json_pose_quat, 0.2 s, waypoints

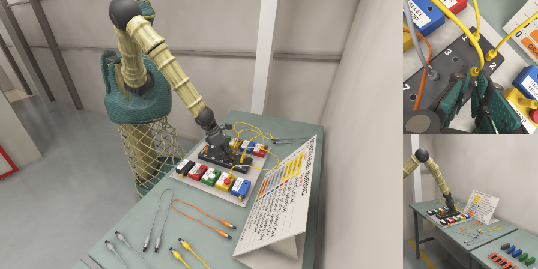R 659 -582 943, 46 3 -88, 15 -99 5, 14. Base. Camera 675 -1313 1510, -16 84 -52, 99 16 -5
{"arm": {"position": [0.659, -0.582, 0.943], "rotation": [0.004, 0.968, 0.079, 0.240], "gripper": 0.014}, "base": [0.000, 0.000, 0.000]}

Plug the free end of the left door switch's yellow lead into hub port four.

{"arm": {"position": [0.658, -0.582, 0.937], "gripper": 0.000}}
